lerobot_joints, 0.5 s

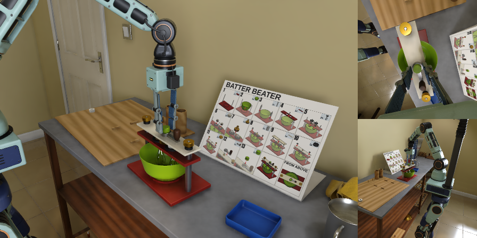R joints 14 33 -26 93 17 58 50, 466 -285 198, 0 1 -100, 99 -11 0, 35. Torso joints 435. Base. Camera -59 -905 559, 63 67 -39, 73 -68 0
{"j1.pos": 14.3, "j2.pos": 32.8, "j3.pos": -26.1, "j4.pos": 93.2, "j5.pos": 16.6, "j6.pos": 58.3, "j7.pos": 50.3, "grip.pos": 26, "t1.pos": 435.4, "forward.pos": 0.0, "left.pos": 0.0, "turn_left.pos": 0.0}

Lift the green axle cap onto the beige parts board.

{"j1.pos": 14.3, "j2.pos": 32.8, "j3.pos": -26.1, "j4.pos": 93.2, "j5.pos": 16.6, "j6.pos": 58.3, "j7.pos": 50.3, "grip.pos": 0, "t1.pos": 435.4, "forward.pos": -0.1, "left.pos": -0.2, "turn_left.pos": 0.0}
